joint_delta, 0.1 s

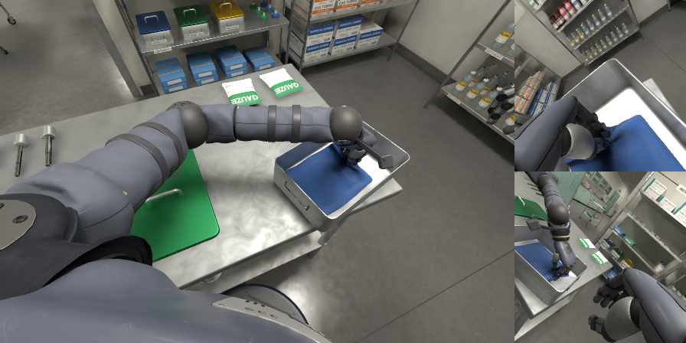R joints 80 57 -65 71 -57 75 121, 601 -302 221, 8 25 -97, 33 91 26, 18, tips 15 30 124, 21 63 126, 4 64 125, -13 64 121, -27 66 109. L joints 66 13 -80 89 39 -64 47, 563 -80 28, 3 -2 -100, -85 53 -4, 0, tips 14 -40 125, 22 -51 126, 4 -51 126, -13 -47 121, -28 -49 110. Torso joints 741. Camera 116 26 539, 51 21 -83, 38 -93 0

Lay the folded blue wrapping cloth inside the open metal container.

R500500500499500500500501t500500501m500500500r500500501l500500500 L497500499498497504500500t503484494i498509496m500506498l500499500
